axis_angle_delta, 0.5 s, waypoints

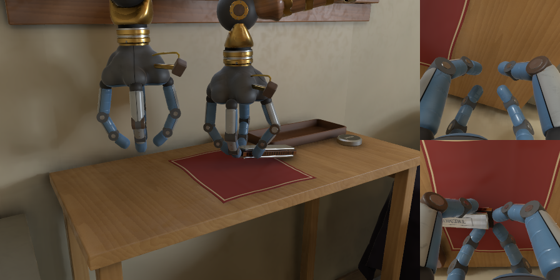R 443 268 803, 0 -1 -100, 45 89 -1, 40, tips 0 -39 177, 19 0 173, 0 20 174, -27 1 177. L 421 471 848, 0 -1 -100, -100 3 0, 44, tips 0 32 179, 32 0 179, 0 -31 179, -32 0 179. Base. Camera -301 459 1059, 94 -16 -29, -17 -98 -1

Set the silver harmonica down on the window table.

right position: 0.0 0.5 0.0; rotation: 0.98 -0.18 -0.02 1.0; gripper: 2.5; thumb: -0.1 0.9 -0.3; index: -0.1 0.0 0.0; middle: 0.0 -0.1 -0.1; ring: 0.7 -0.7 -0.3
left position: 0.1 0.6 -0.2; rotation: 0.80 -0.59 0.05 0.4; gripper: 4.5; index: 0.0 0.0 0.1; middle: 0.0 0.0 0.1; ring: 0.0 0.0 0.0
base: 0.0 0.0 0.0
